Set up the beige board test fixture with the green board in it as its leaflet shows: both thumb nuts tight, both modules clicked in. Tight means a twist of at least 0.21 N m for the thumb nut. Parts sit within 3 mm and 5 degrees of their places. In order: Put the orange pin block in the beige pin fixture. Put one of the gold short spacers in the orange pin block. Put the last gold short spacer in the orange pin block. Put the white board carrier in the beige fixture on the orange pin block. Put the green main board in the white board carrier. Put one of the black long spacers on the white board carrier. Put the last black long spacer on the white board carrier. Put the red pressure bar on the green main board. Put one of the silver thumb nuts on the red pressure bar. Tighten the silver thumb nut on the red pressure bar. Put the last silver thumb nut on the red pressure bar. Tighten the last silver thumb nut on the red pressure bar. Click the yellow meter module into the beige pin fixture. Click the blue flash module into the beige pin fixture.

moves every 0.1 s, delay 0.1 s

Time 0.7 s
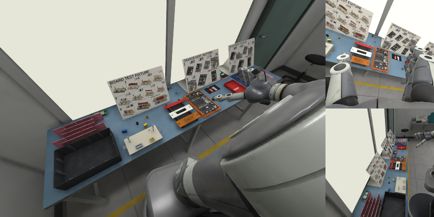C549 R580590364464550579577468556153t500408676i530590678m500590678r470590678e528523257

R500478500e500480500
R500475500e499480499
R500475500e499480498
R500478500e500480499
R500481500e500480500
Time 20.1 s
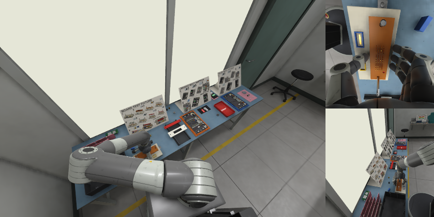C549 R466751346500600500449500586063t500456676i530542678m500542678r470542678e432612283

hold
R500499500
R500493500e500498496
R500488500500501500500e500492495
R500491500
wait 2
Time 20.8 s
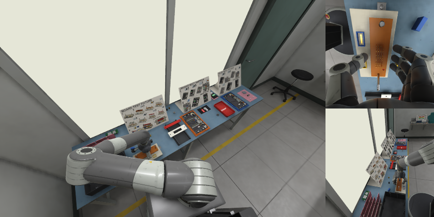C549 R465747346500600500450500587065t500455676i530543678m500543678r470543678e432610282

hold
hold
Rt500492503i500513502m500507502r500513502
Rt500477505i500538501m500522504r500538501
Rt500463502i500556494m500533502r500556494
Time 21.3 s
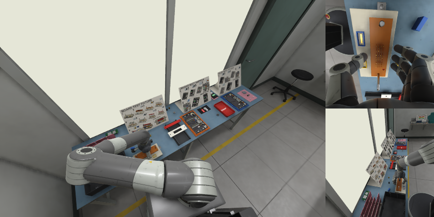C549 R465747346500600500450500587074t500451677i530551679m500548679r470551679e432610282

Rt500461498i500556484m500534499r500556484
Rt500474496i500537483m500526496r500539482
Ri500520487m500515497r500519488
Rt500494497i500512491r500512491
Rt500496498r500508494
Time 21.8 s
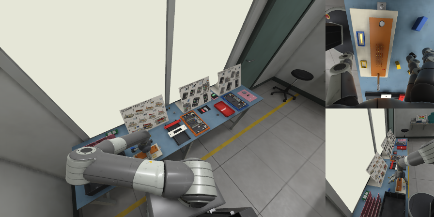C549 R465747346500600500450500587153t500410677i530617663m500590678r470617663e432610282

Rt500502499i500506495m500496500r500506495
Rt500512500i500504497m500488500
Rt500512500m500489500
Rt500510499m500489499
Rt500507499m500489499r500501500
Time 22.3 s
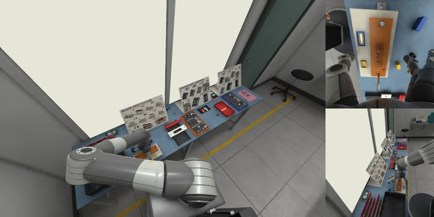C549 R465747346500600500450500587136t500420676i530625656m500579678r470624657e432610282

Rt500507500m500489500
Rt500506500m500488500
Rt500507500m500487500
Rt500507500m500488500
Rt500508500m500488500
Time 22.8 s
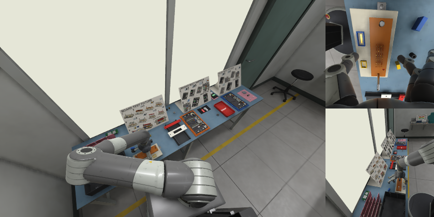C549 R465747346500600500450500587107t500429676i530625657m500560678r470625657e432610282

Rt500508500m500488499
Rt500509500m500488494
Rt500510500m500488490
Rt500510500m500494493
Rt500510500m500497495
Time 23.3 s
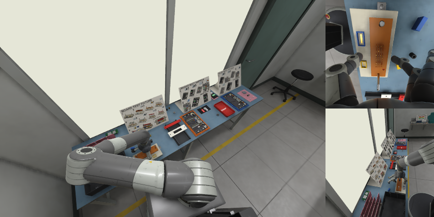C549 R465747346500600500450500587076t500441676i530625657m500540670r470625657e432610282

Rt500509499m500500498
Rt500511492
Rm500499499
Rt500507501i500497503m500490497r500498502
Rt500499500i500500501m500501500r500499500
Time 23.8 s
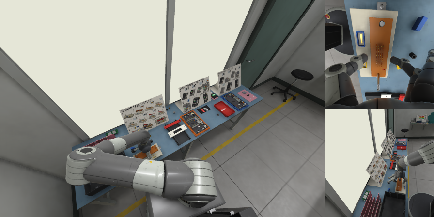C549 R465747346500600500450500587059t500456670i530625657m500538667r470625657e432610282

R501499501500501500500t500504493m500499494
R502496505501505501500t500510485m500494494r500501499
R502492511502511502500t500511488m500490495
R503489518503517504500t500508493
R505489525504522505500i500501499
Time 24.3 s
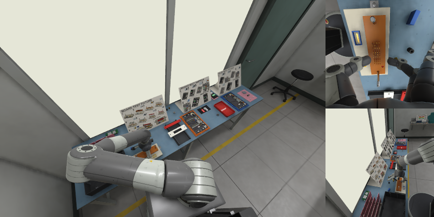C549 R466745349498600502461497592039t500467659i530624658m500529660r470622660e433609284

R504492531504526505500t500503500m500498500
R503496535503528506500t500503501e504502523
R502500535501529506500t500496503i500499500m500493497r500501499e505504526
R503502532499530505500t500502501i500502498m500499500r500503497e506505526
R502503531498530503500m500501501
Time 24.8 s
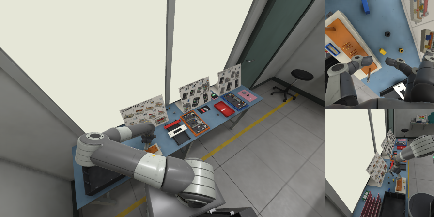C549 R468742367491599510514492599031t500469659i530621660m500523659r470622659e435608296

R502504530497530502500t500503499i500503497
R501504530495529500500i500504496
R501504530494528498500i500504496m500501500e507513521
R501507529495525496500i500503497e505519515
R501511524495520495500i500503497e506525516
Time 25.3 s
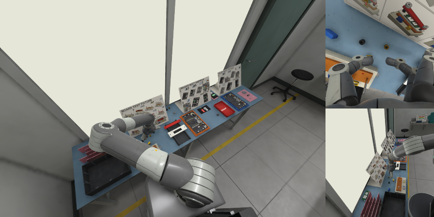C549 R468745384496600505565499576030t500472658i530621660m500525660r470622659e439612310

R500514516497512496500e505521512
R500514509499505498500i500503497
R500509502500502500500
Ri500503497
Ri500503497
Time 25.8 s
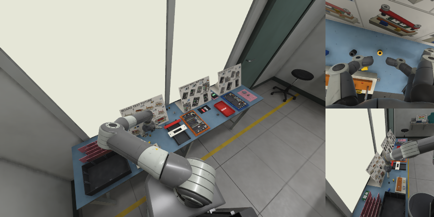C549 R469750390501600501577499564031t500472658i530619662m500526660r470622659e442621316

Ri500503497
Ri500503497
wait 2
R501506500500500499500
R502512500
R502515500i500506495
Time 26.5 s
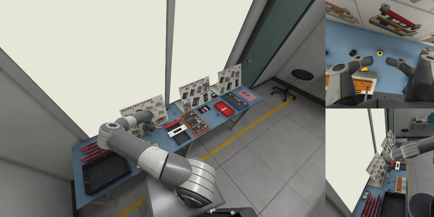C549 R469751390502600501577498564031t500472658i530616665m500526660r470622659e442622316

R501515501e502513502
R500514500i500505496e501513499
R499512500i500505496
R500512499i500505496
R500510500i500505496
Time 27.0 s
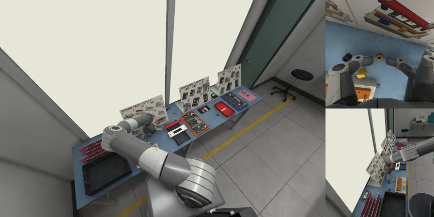C549 R469760390502600501577498564031t500472658i530620661m500526660r470622659e443629317

R500506500
hold
Ri500502498
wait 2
R500500500t500505500i500502498m500495500r500503497
R500501500
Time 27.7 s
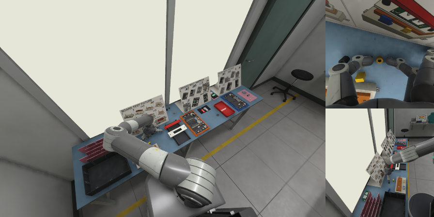C549 R469763390502600501577498564031t500472658i530623659m500526660r470622659e443631317

Rm500495500
Rt500503500m500495500r500503497
Rt500503500m500495500
Rt500503500m500495500
Rt500504500m500495500
